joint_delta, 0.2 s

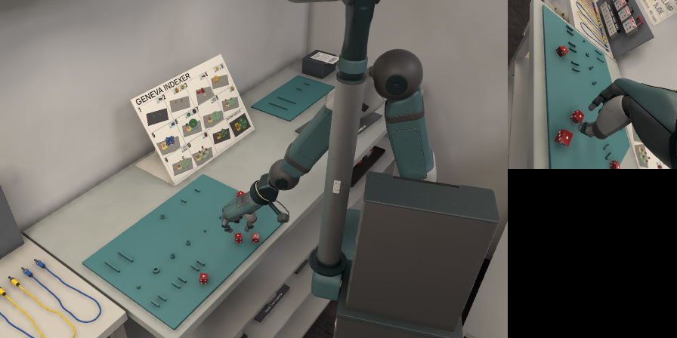R joints -91 9 140 -9 -23, 48 426 54, 23 9 -97, -33 94 0, 18, tips 15 24 125, 16 70 126, 7 43 75. Torso joints 592. Base. Camera -848 134 960, 77 21 -60, 26 -97 -1

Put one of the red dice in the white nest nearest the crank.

R496507501493503501t500500500i500500500m500500500 B500500500
